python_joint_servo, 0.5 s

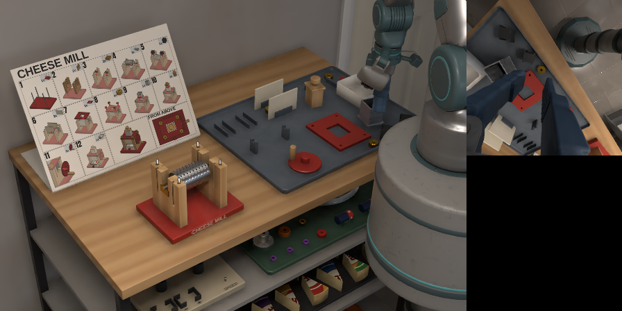R joints 22 36 133 2 11 -63, 384 -143 129, 0 1 -100, -63 78 0, 34. Torso joints 369. Base. Camera -759 1073 1165, 67 -46 -59, -56 -83 1
arm.servo_j([0.389, 0.630, 2.325, 0.034, 0.187, -1.103])
arm.gripper.move(0.034)
torso.move(0.369)
base.move(0.000, 0.000, 0.000)

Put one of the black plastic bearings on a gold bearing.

arm.servo_j([0.488, 0.759, 2.244, -0.026, 0.134, -1.128])
